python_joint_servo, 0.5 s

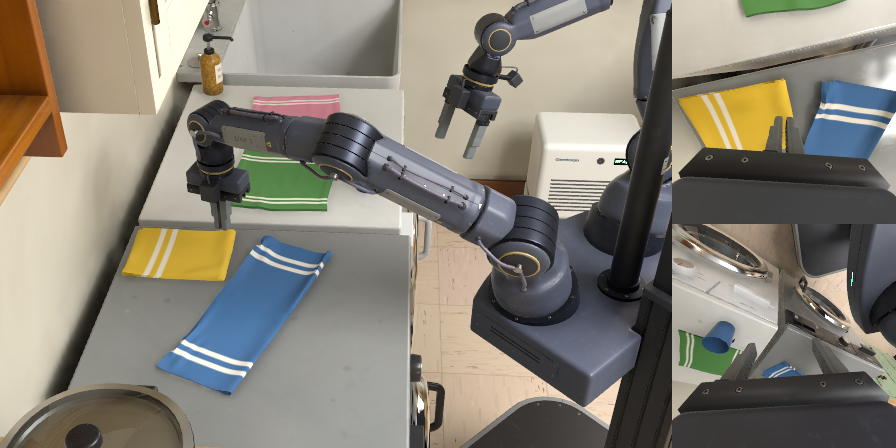R joints -19 22 25 107 -15 52 -29, 356 51 181, 6 33 -94, -99 17 0, 80. L joints 33 48 24 51 -37 78 107, 575 467 70, 0 0 -100, -88 -48 0, 5. Torso joints 492. Camera -645 1219 1117, 61 -52 -60, -66 -75 -1
right.servo_j([-0.339, 0.389, 0.442, 1.868, -0.268, 0.899, -0.498])
right.gripper.move(0.080)
left.servo_j([0.575, 0.844, 0.415, 0.899, -0.651, 1.367, 1.873])
left.gripper.move(0.005)
torso.move(0.492)

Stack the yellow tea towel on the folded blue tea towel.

left.servo_j([0.593, 0.912, 0.378, 0.763, -0.632, 1.397, 2.069])
left.gripper.move(0.044)
